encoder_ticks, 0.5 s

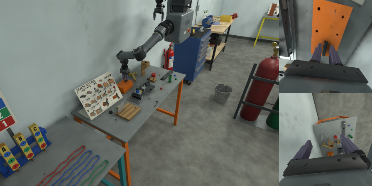R joints -14 141 48 129 -68 50 79, 340 -218 594, 0 0 -100, -100 0 0, 94. L joints 16 64 -38 95 -72 -26 16, 363 442 112, 0 0 -100, 100 6 0, 28. Torso joints 650. Base. Camera -689 1750 1079, 46 -68 -57, -84 -55 -1
1890,3651,2596,3515,1280,2622,2942,94,2232,2781,1619,3126,1227,1752,2232,28,650,0,0,2048

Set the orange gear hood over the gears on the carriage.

1890,3651,2596,3515,1280,2622,2942,94,2223,2757,1604,3082,1268,1741,2192,28,650,0,0,2048
